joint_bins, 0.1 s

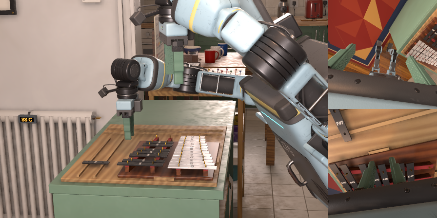R joints 122 50 -74 95 91 -106 63, 543 -302 94, -1 0 -100, -31 -95 1, 30. L joints 166 25 -90 75 -54 115 -121, 470 146 366, 0 0 -100, 0 -100 0, 110. Torso joints 320. Base. Camera 679 1368 600, -14 -96 -25, -99 16 -3

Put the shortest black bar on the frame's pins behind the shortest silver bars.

129 112 125 104 123 131 119 69 128 128 128 128 128 128 128 255 128 128 128 128
